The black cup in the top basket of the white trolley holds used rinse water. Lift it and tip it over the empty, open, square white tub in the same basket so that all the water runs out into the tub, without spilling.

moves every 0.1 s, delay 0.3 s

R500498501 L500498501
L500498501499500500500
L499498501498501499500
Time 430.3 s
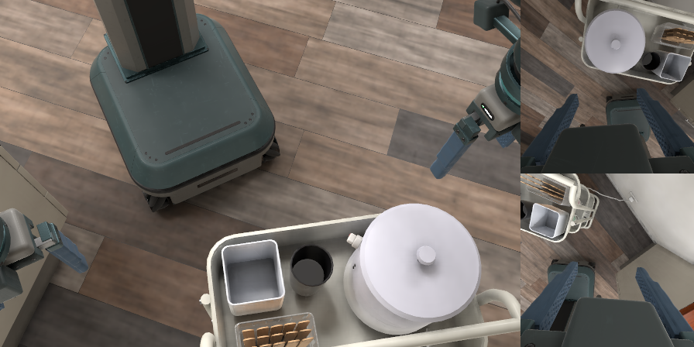C568 R448642281500600500411500455080e442579305 L566642319500600500411500455080e555579342

L498498501497501498500
L497498500495501498500
L497497500493502497500
L496496500492503496500
L495495499490504496500
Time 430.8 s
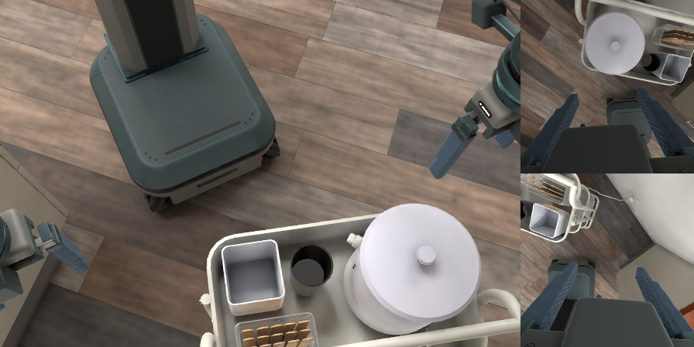C568 R448642281500600500411500455080e442579305 L566642319502600497410500456080e553579344

L493494498488504495500
L492492498487504495500
L490489498486505494500
L488487498485505494500
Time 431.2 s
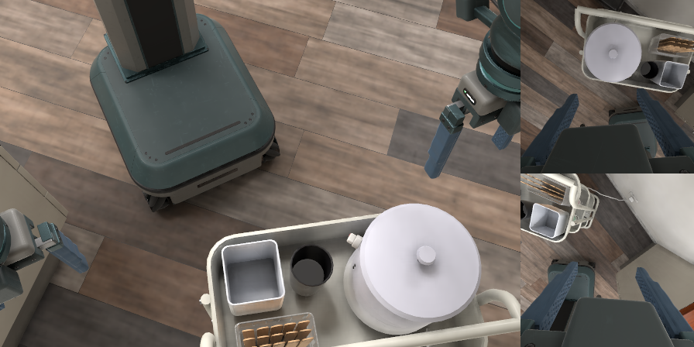C568 R448642281500600500411500455080e442579305 L564641318507598484408500460080e548579352

L485485498484505495500
L483482498483506495500
L482479498483506495500
L480477499483505495500
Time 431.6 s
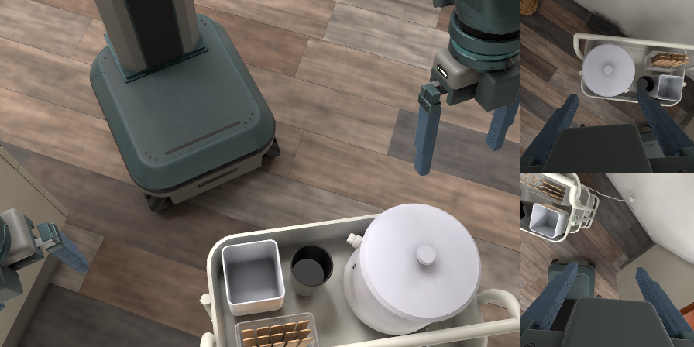C568 R448642281500600500411500455080e442579305 L561638317512593467406500466080e542579361

L478475501482505495497
L477473503482506496500
L476472504483506497500
L475471505483505497500
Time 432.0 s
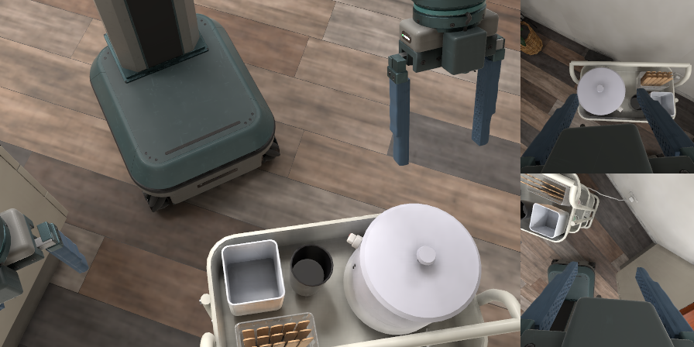C568 R448642281500600500411500455080e442579305 L553631316515582444404500473080e533579374

L474471507484505497500
L475471509485505498500
L477472509485505498500
L479473509487504498500
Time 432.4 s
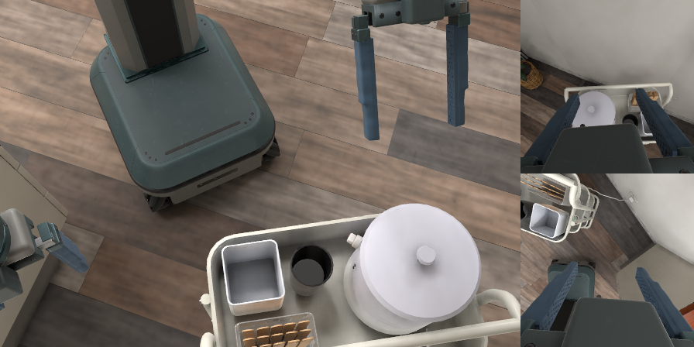C568 R448642281500600500411500455080e442579305 L542619317514562423402500482077e522579390

L481476508488504499500
L483479508490503499500
L486482508492503499500
L489486507494502500500
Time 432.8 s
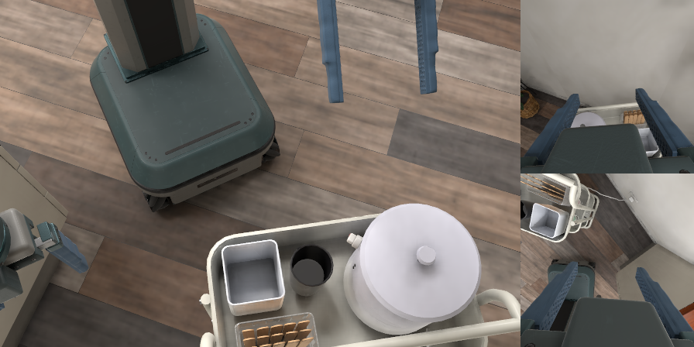C568 R448642281500600500411500455080e442579305 L532608320511546412401500488077e516579400

L492489505495501500500
L495493503497501500500
hold
hold
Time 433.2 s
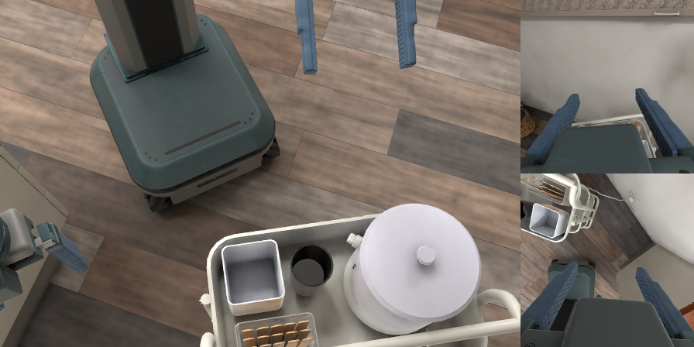C568 R448642281500600500411500455080e442579305 L527603323508536407400500491077e513579404

hold
hold
hold
L499498502
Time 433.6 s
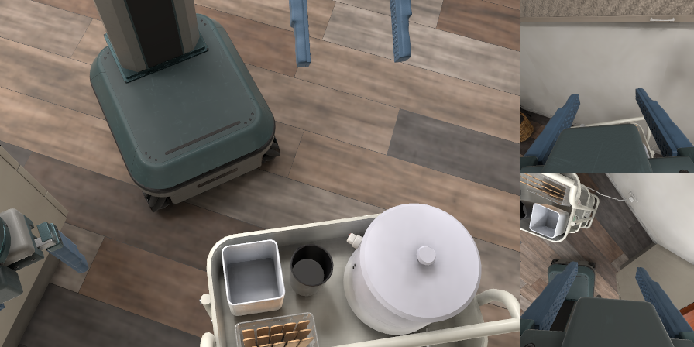C568 R448642281500600500411500455080e442579305 L526601323507534406400500492077e513579405

hold
hold
L500498502
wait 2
R500500501 L500500501
R500503501e500505500 L500504501e500505499
R500508501e500509500 L500508501e500509500
R500512501e500513500 L500512501e500513500
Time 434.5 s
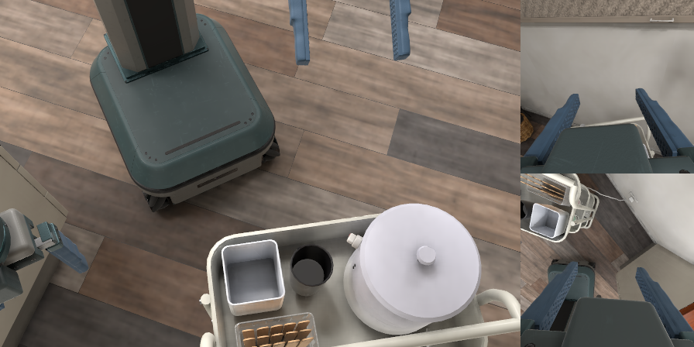C568 R448642281500600500411500455080e442580305 L526601323507534406400500492077e512580406

R499515501e500517500 L500515502e500517500
R499519501e500519500 L500519502e500519500
R500523502e500522500 L500523501e500522499
R500526502e500523500 L500526501e500523498
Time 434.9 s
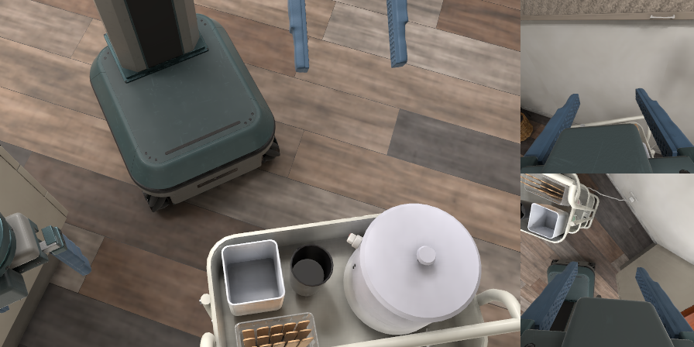C568 R448647281500600500411500455080e442585305 L526606323507534406400500492077e512585406

R500528501e500523500 L499527501e500523498
R500528501e500523500 L499526502e500523499
R500528501e500523500 L500525501e500523499
R500527501e500523500 L500523501e501523499
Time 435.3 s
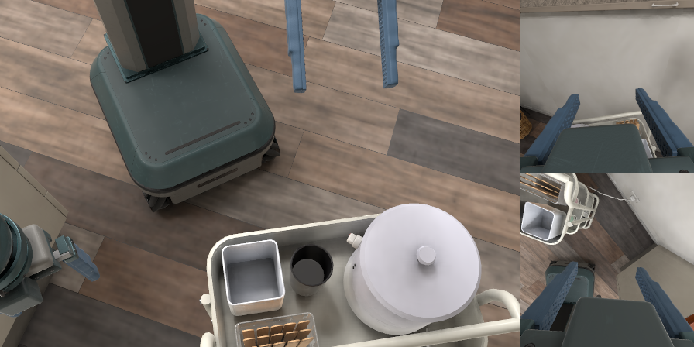C568 R448656281500600500411500455080e442595305 L526616323507535407400500492077e512595405

R500528501e500523500 L500524501e500523499
R500528501e500523500 L500524502e500523500
R500528501e500523500 L500524501e500523500
R500528501e500523500 L500524501e500523499
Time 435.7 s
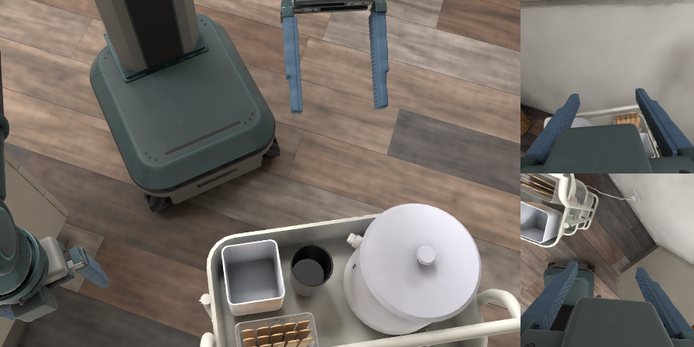C568 R448666281500600500411500455080e442605305 L526626323507535407400500492077e513605405

R500528501e500522500 L499524501e500522499
R500528501e500523500 L499525502e500523500
R500529501e500523500 L500524501e500523500
R500527501e500523500 L500523501e501523500
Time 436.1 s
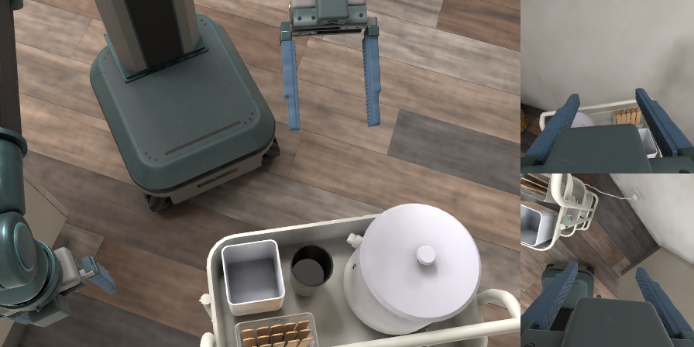C568 R448676281500600500411500455080e442615305 L526636323507536407400500492077e512615405

R500527501e500523500 L500523501e500523500
R499527501e500523500 L500523502e500523500
R499527501e500523500 L500523501e500523500
R500528501e500523500 L500525501e500523499
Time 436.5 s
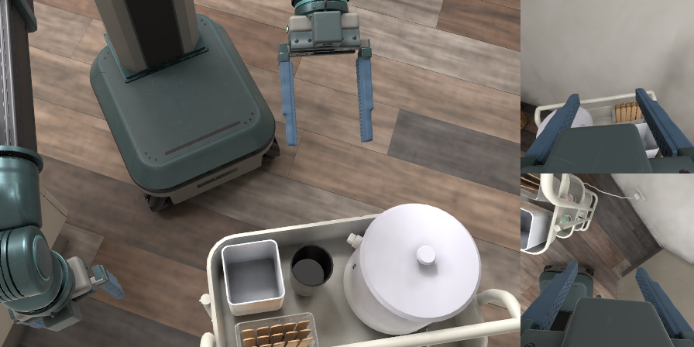C568 R448685281500600500411500455080e442622305 L526645323507536407400500492077e512622405

R500528501e500523500 L500525501e500523499
R500527501e500523500 L500523501e500523500
R500528501e500523500 L500523501e500523500
R500527501e500523500 L500524501e500523500
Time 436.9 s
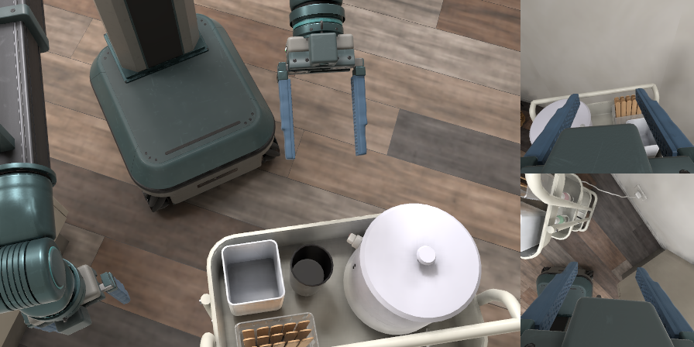C568 R448696281500600500411500455080e442635305 L526656323507536407400500492077e512635405

R500527501e500523500 L500524501e500523500
R500527501e500523500 L500523501e500523500
R500527501e500523500 L500524501e500523500
R500527501e500523500 L499524502e500523500
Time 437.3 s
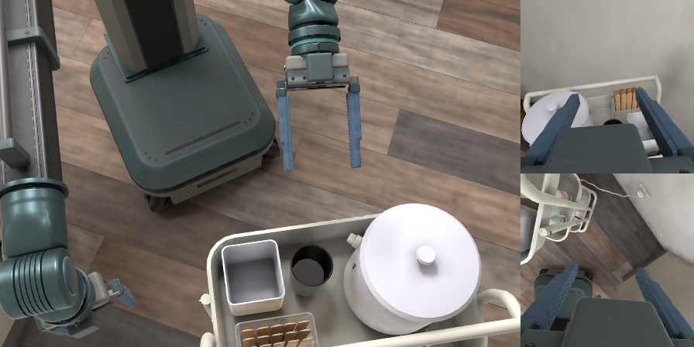C568 R448705281500600500411500455080e442642305 L526665323507536407400500492077e513642405

R500526501e500523500 L499522501e500523500
R500524501e500523500 L500520501e500523501
R500520501e500521500 L500517501e500521501
R500514501e500516500 L500512501e500516501
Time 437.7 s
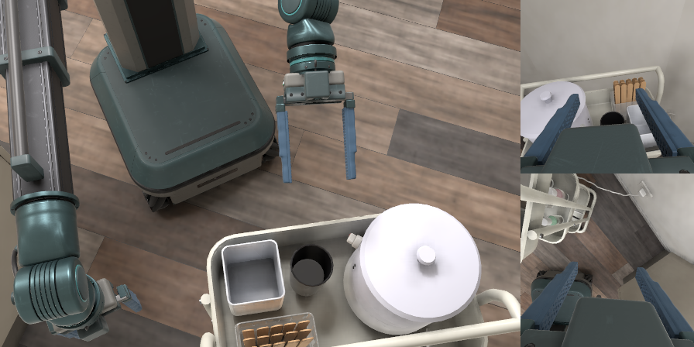C568 R448715281500600500411500455080e442652305 L526675323507536407400500492077e513652405

R500508501e500509500 L500507501e500509500
L500503501
hold
hold
